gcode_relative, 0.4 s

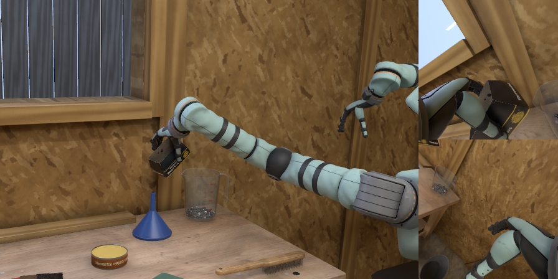R 405 10 306, 0 0 -100, 100 0 0, 81, tips 13 -10 103, 18 89 104, 3 89 105. L 641 518 228, 31 -19 -93, -89 -39 -21, 65, tips 9 5 104, 18 -72 105, 3 -74 105. Camera -699 1206 568, 83 -52 -19, -52 -85 4

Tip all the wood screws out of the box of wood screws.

T1 G91 G1 X0.0 Y0.3 Z0.0
T2 G91 G1 X-17.5 Y87.6 Z-23.0 A10.6 B2.3 C2.9 S50.5
T2 M100 (thumb) 1.4 -0.1 -0.2
